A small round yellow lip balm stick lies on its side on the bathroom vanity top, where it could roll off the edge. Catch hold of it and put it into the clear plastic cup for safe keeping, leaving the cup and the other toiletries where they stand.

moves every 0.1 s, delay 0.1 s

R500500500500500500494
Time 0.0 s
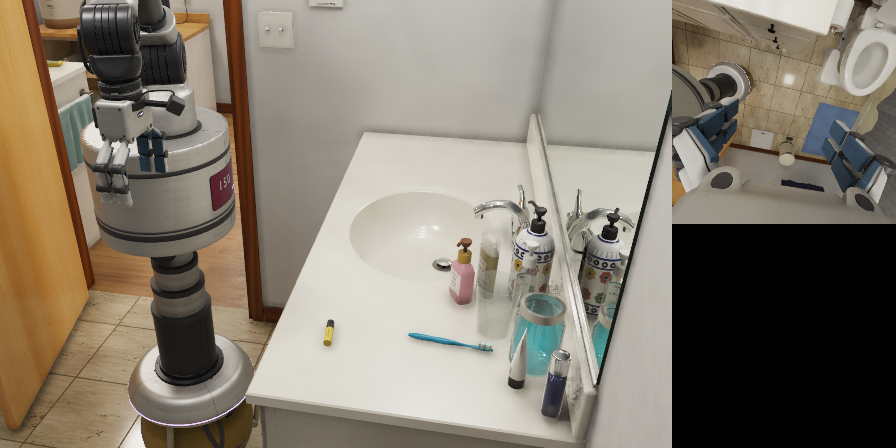C528 R418618498501600500480500402120e407518571

R503503501
R508507501500499500488
R515512502499496502500
R522517503497492504490
R526521504496488506500
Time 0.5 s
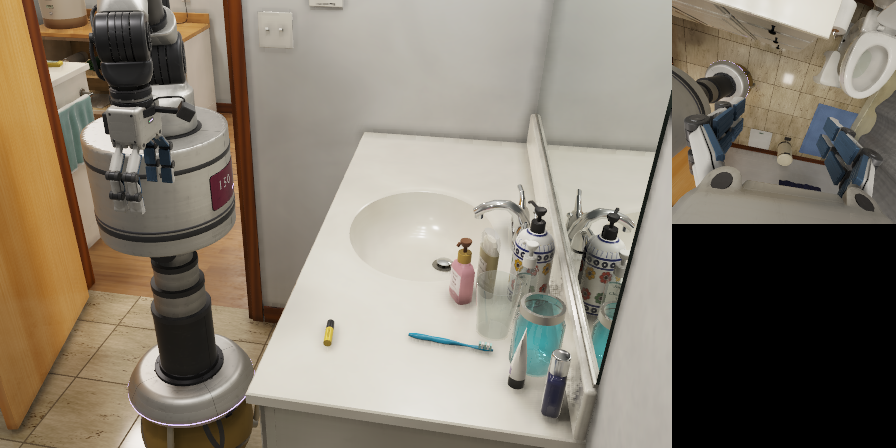C528 R422621499499600498484498401107e408518570

R528521504495486507490
R528522504494484507500
R528523504494483507491
R527522504494483508500
R527521503494483508491
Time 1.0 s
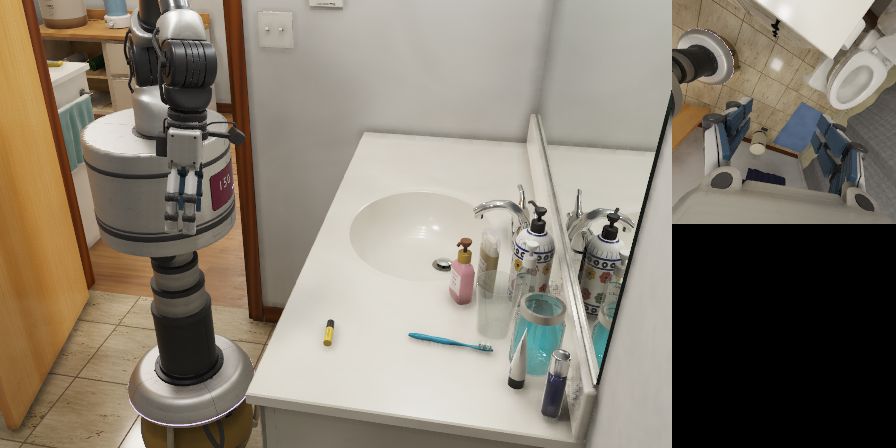C528 R436633501488598487513488402090e418520569

R527521503494483507500
R527521504495483507491
R527521504495483508500
R528521504494483508490
R528521504494483507500
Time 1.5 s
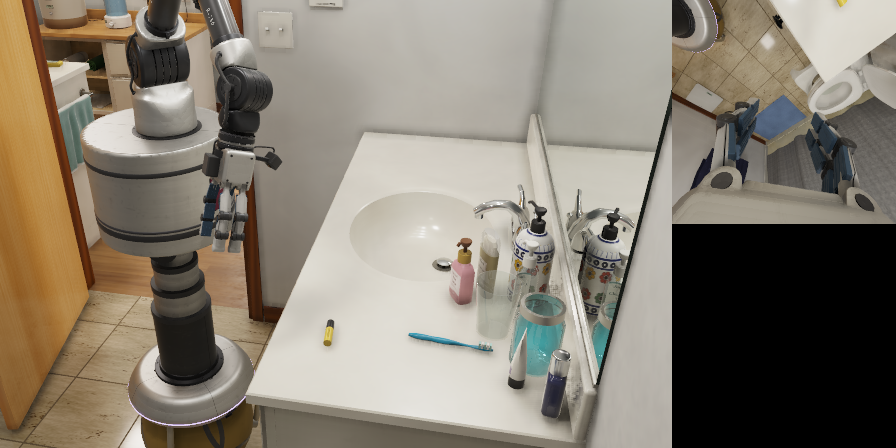C528 R452646503480593470548483414074e433526568

R527522505494484507490
R527522504494483508500
R527522503494483508491
R528522503494483508500
R528521504494483507491
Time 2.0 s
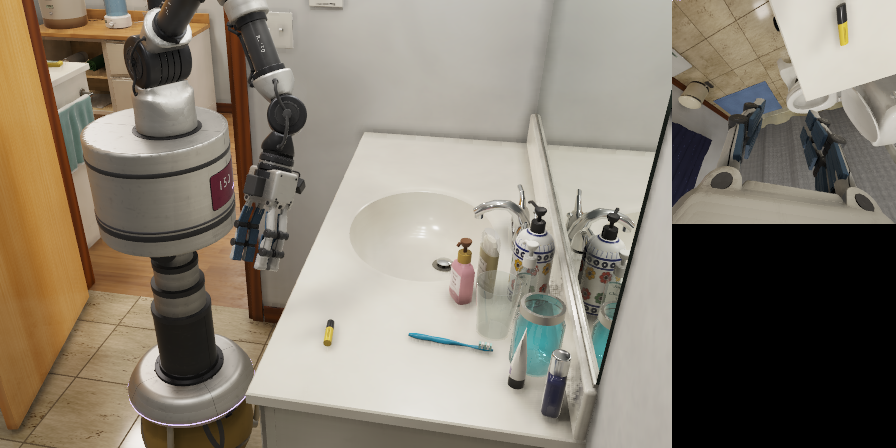C528 R466658505478586454574484435058e447535568

R528521504494483507500
R527521503494483508491
R527521502494483508500
R528521502494483508491
R527521503495483507500
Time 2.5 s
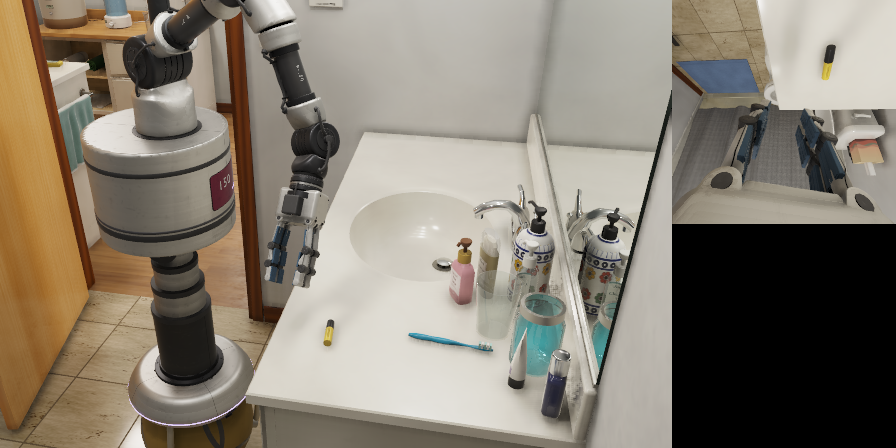C528 R481669507483577439592490462043e461547570

R528521504495483507500
R528521504495484507500
R528521505495486506500
R524518504496491504500
R518514503498496502500
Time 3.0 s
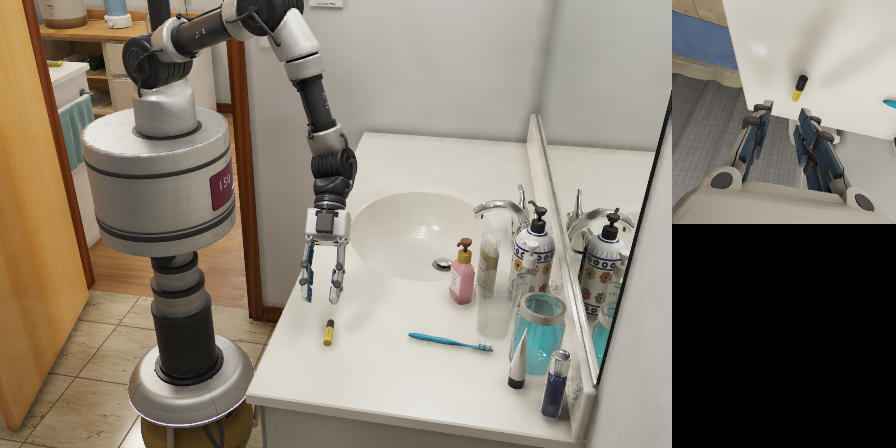C528 R494679509491571430599499487040e469558572

R510508502
hold
hold
R500501499
R500505498
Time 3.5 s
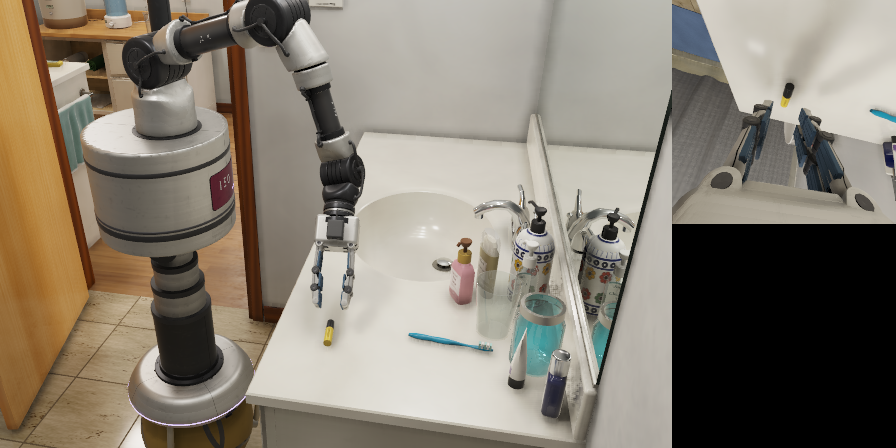C528 R498682509492570429599500488040e472564573

R499511497500499500489
R498515496
R498517495
R499516496
R501513498
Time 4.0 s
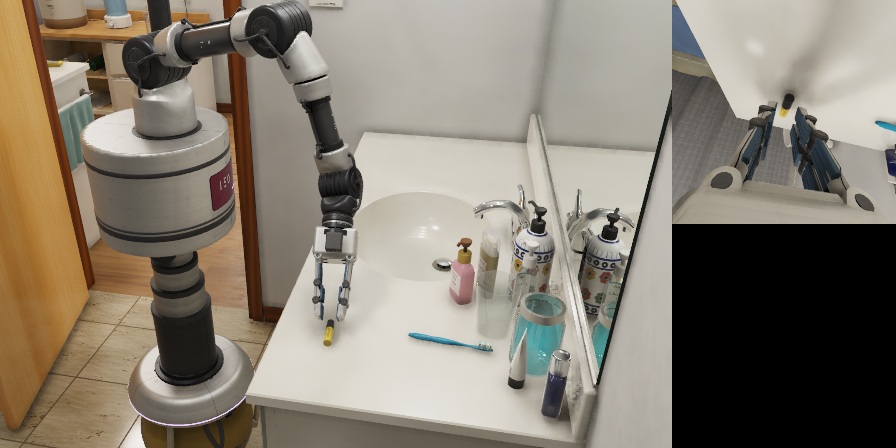C528 R497689507492570429599500489029e473570571

R501507499
hold
hold
R499500501501500500480
hold
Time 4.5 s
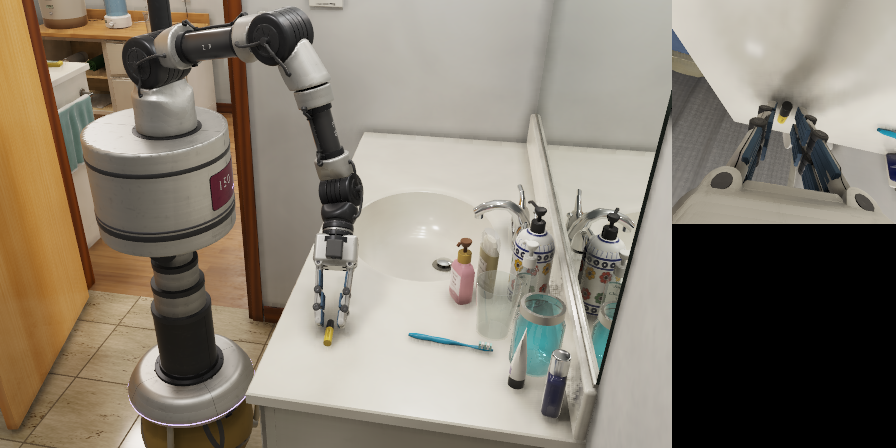C528 R497691507492570429599500489029e474572570

R500500500500500500500
hold
hold
hold
R500499500
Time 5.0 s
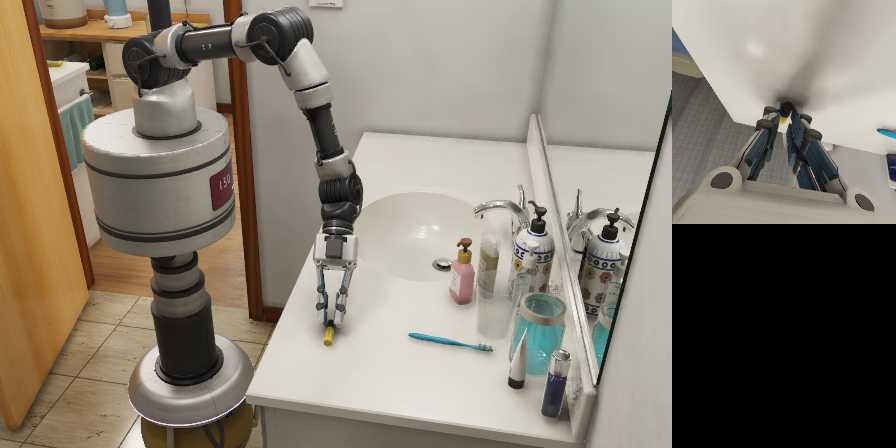C528 R497691507492570429599500489016e474572570

R501494500
R503488499500501499500
R507482499502503496500
R510478500503506494500
R514476500505508491500
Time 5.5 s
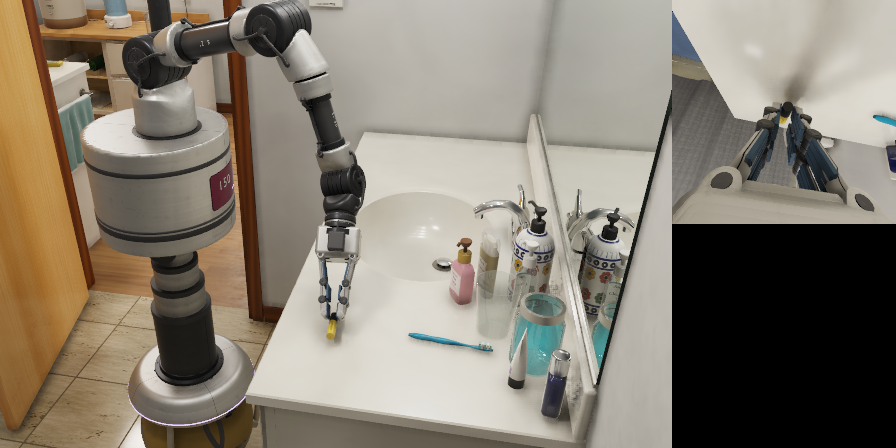C528 R500684507493572431599495485016e472566571

R517477500506510489500
R517479499506510489500
R516483499505508490500
R513488499503505493500
R509492499502503496500
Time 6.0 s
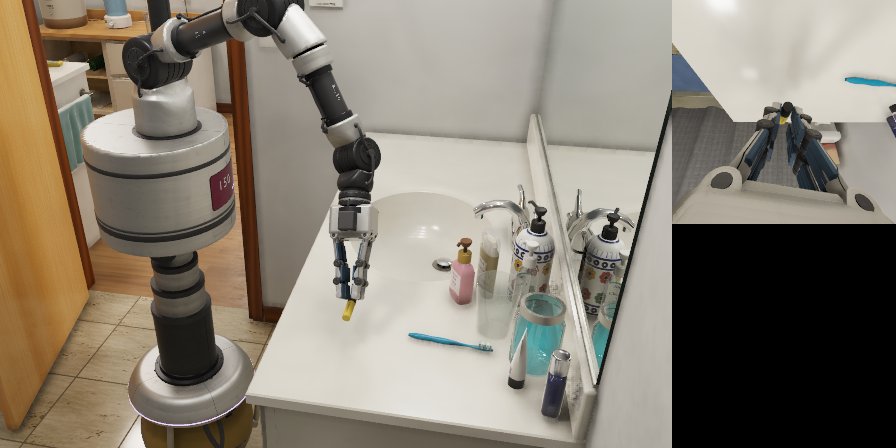C528 R508675507496579438593481470016e469559572

R505496500501502498500
R502498500
hold
hold
R505496500500500499500
R510492500501501498500
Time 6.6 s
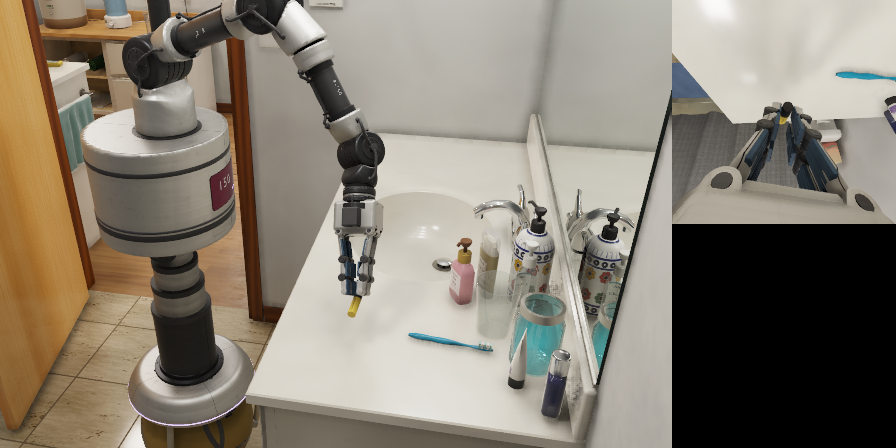C528 R509673507497580440592479467016e469558572

R516488499502504495500
R520487499504507492500
R522488499506510489500
R523488500507511487500
R523489500507512486500
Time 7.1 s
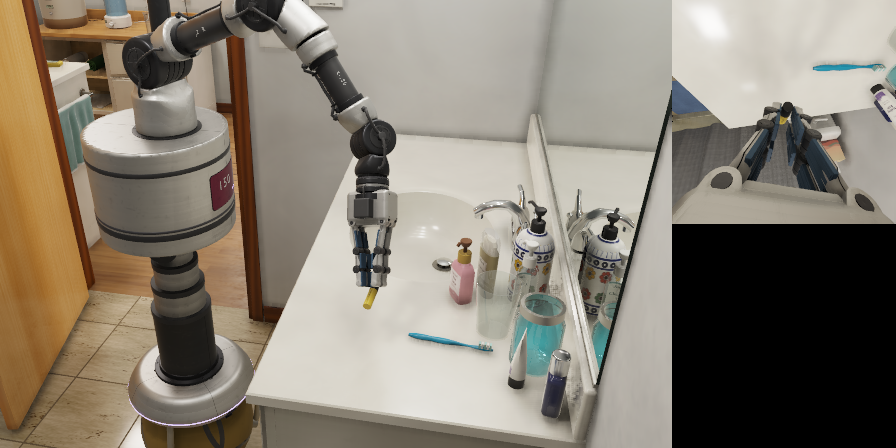C528 R519667507501584445584470455016e469556573

R523489499506512486500
R523490499507512486500
R523490499507511486500
R523490499507511486500
R523491500507512487500
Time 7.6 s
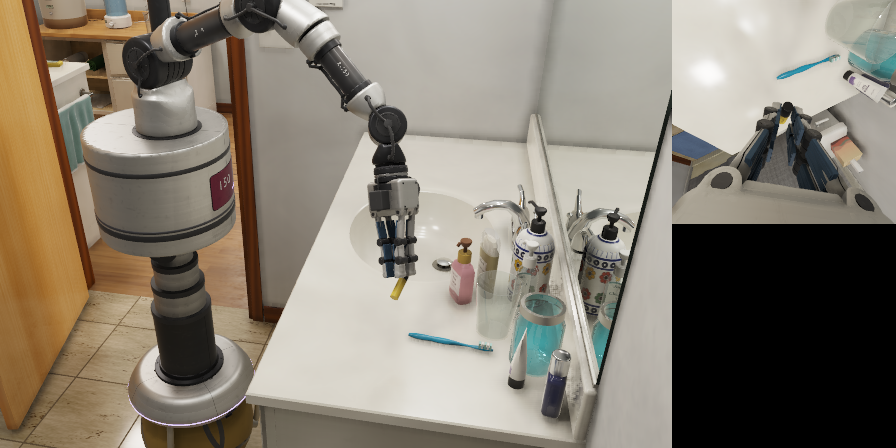C528 R530662507511588454565459436016e468557572

R524492500507512486500
R525492499506512486500
R525492499506512486500
R525493500507512486500
R525494500507511486500
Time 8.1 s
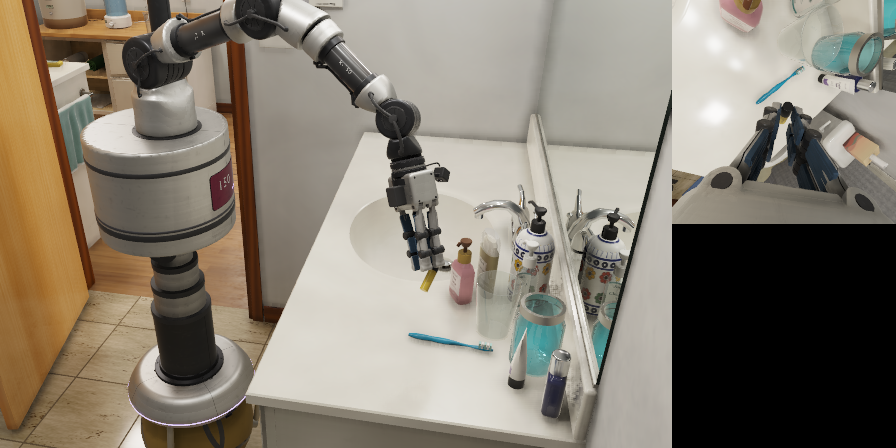C528 R545657506525589462535455418016e469561570

R525494499507511486500
R525494499507512486500
R526495499507512486500
R526496499507512486500
R526496499506511486500
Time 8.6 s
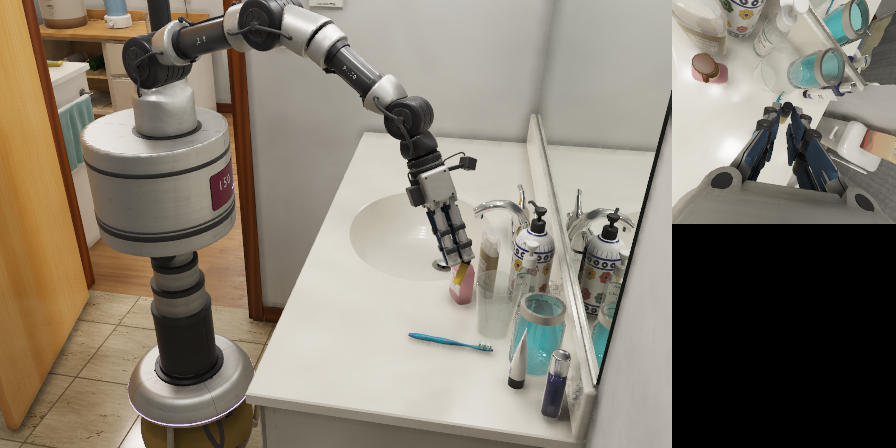C528 R558654506539586467505462408016e471567568

R525497499506511486500
R526498499506511486500
R525500498506510487500
R524501498505509490500
R520502499503506493500
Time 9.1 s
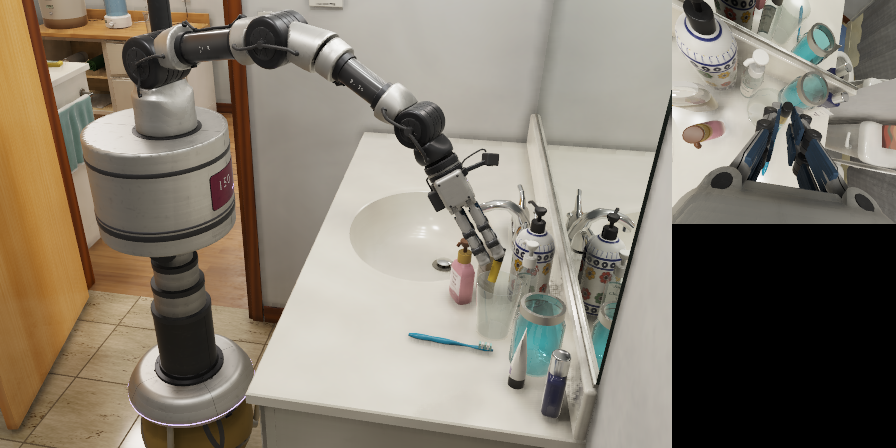C528 R572653505552579467479474406016e474577568

R516501500501503496500
R509501500
R503500499
hold
hold
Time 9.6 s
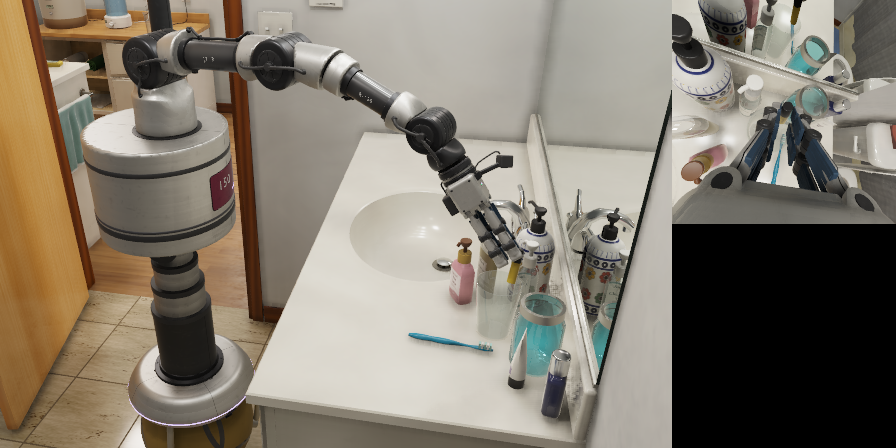C528 R578653505554577466473477406016e475584568

R500506499
R500513498500500499500
R499522499
R499526500499500499500
R499526500
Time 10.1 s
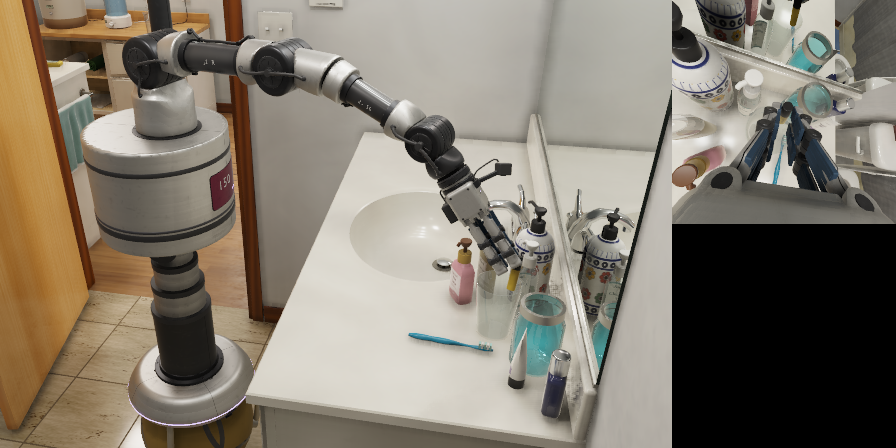C528 R577660505555576466473478406016e475588568

R500522500
R501518500
R501515500
R500509500
R500503500
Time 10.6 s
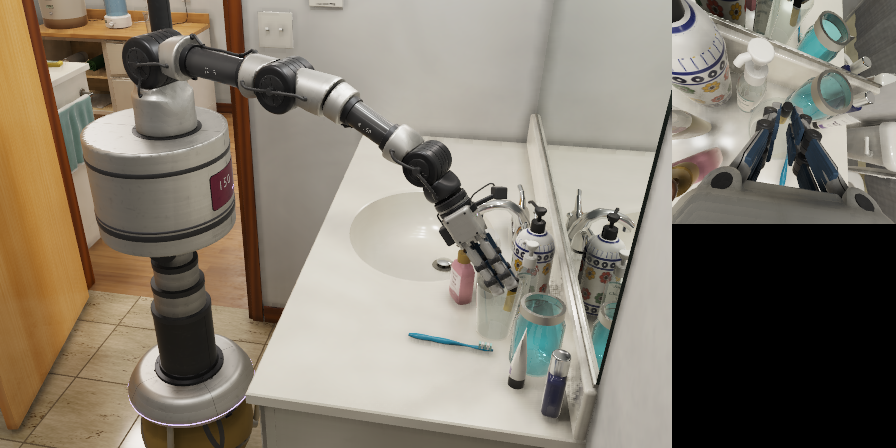C528 R577669505555576466473477406016e476596568

hold
hold
R500499500500500500514
R500498500500500500505
R500497500
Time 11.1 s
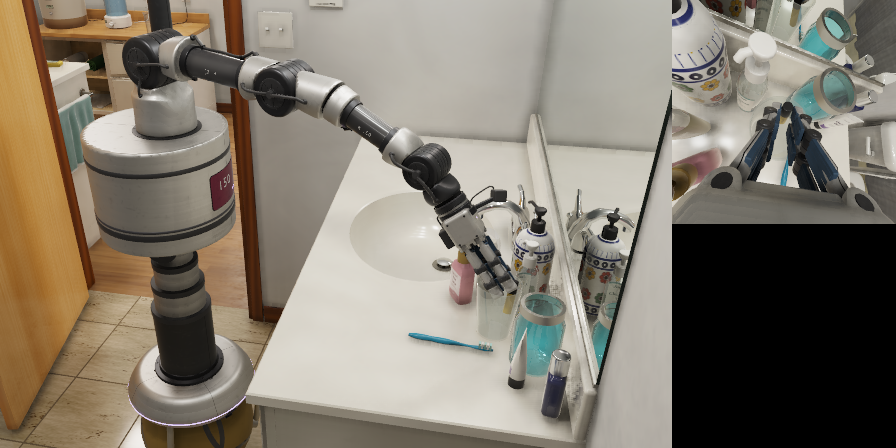C528 R577670505555576466473477406019e476596568

R500498500
R500494500
R499487500
R499474500
R498465501
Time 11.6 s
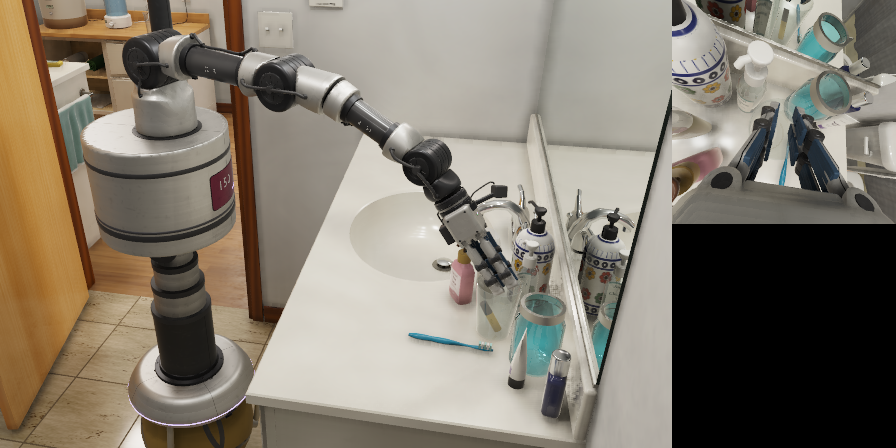C528 R577666505555576465473477406021e475590568

R491456505
R483454510500500500534
R476460515
R474473517
R480484513501500501500
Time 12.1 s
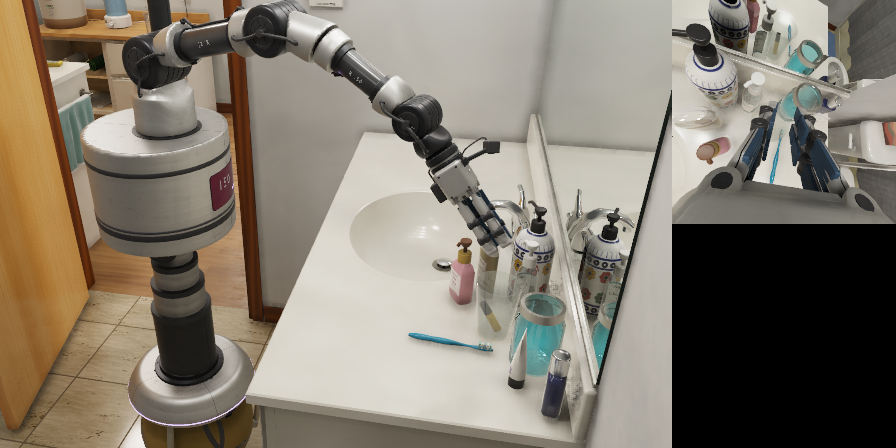C528 R569645510556575465473477407033e470560571

R487490509
hold
hold
R500501500
hold
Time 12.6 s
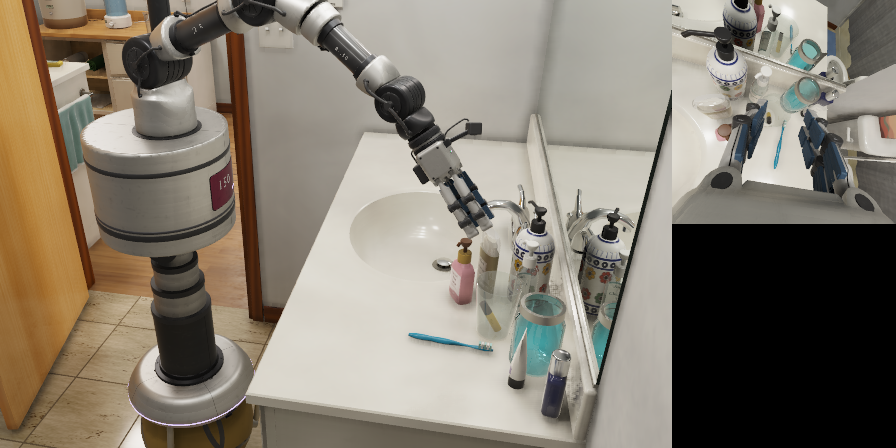C528 R565641513556576466473477406055e467554573

hold
hold
hold
hold
hold
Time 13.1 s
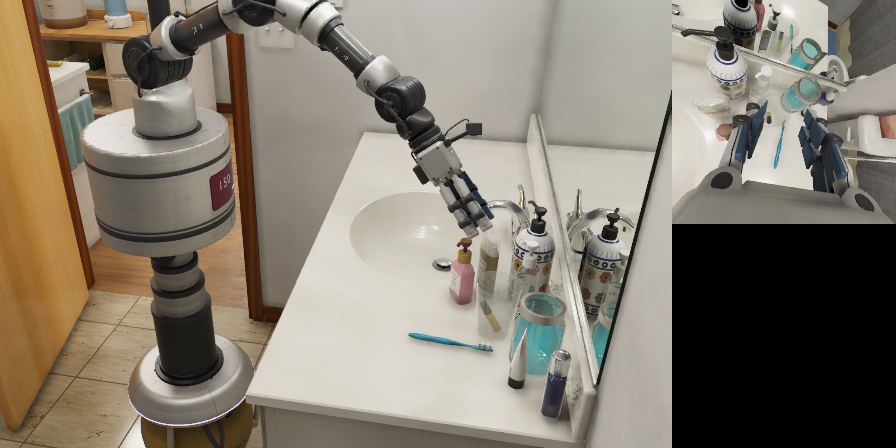C528 R565641513555576466473477406055e467554573

hold
hold
hold
hold
hold
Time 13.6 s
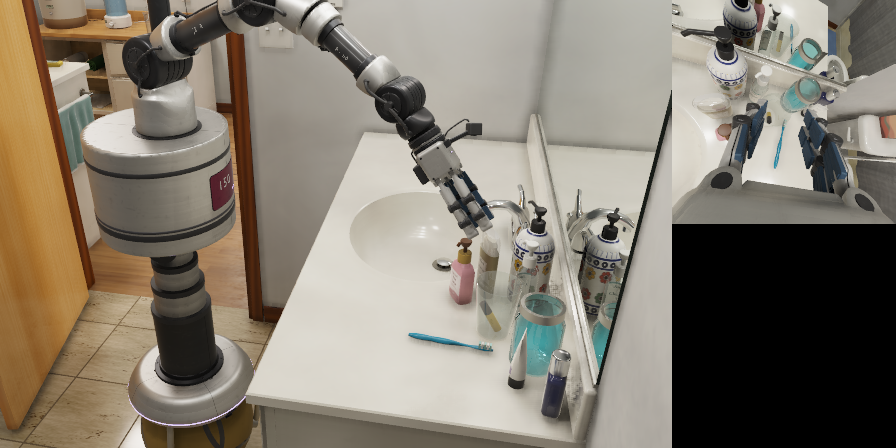C528 R565641513555576466473477406055e467554573

done
